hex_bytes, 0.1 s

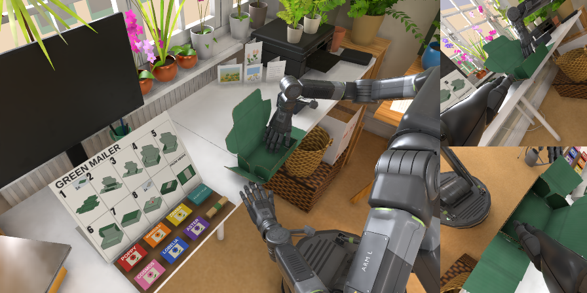R 261 830 940, 29 87 39, -54 49 -69, 29, tips 56 104 74, 27 143 97, 5 153 102, -18 145 97, -40 123 85. L 119 865 569, -10 89 45, 20 46 -87, 29, tips 56 -104 74, 27 -144 97, 4 -152 104, -17 -142 102, -40 -123 85. Base. Camera 1609, -1 69 72, 100 2 0

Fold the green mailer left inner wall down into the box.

800800800800800800DA0800800800800800800800800800800800800800800800800800800800800800B198008008008008008008067FA7F3800800800800800800800800800
